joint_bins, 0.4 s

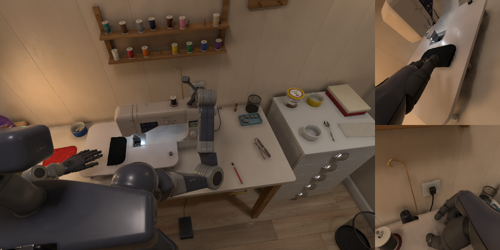R joints 64 60 -36 89 52 -86 43, 557 -426 1053, 34 46 -82, 79 -62 -2, 17, tips 16 24 124, 15 68 126, 6 43 74, -10 40 66, -21 39 59. L joints 34 -11 -25 128 30 -87 -49, 363 123 842, 15 -7 -99, -70 70 -15, 29, tips 56 -104 74, 27 -144 97, 4 -153 101, -18 -145 98, -40 -123 85. Torso joints 543. Base. Camera -173 -343 1749, 64 -5 -77, -12 -99 -4

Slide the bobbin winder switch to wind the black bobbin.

129 129 129 124 129 129 124 43 127 129 128 128 128 128 128 128 128 128 128 128 128 128 128 128 128 128 128 128 128 128 78 128 128 128 128 128 128 128 128 128 128 128 128 128 128 128 128 128 128 128
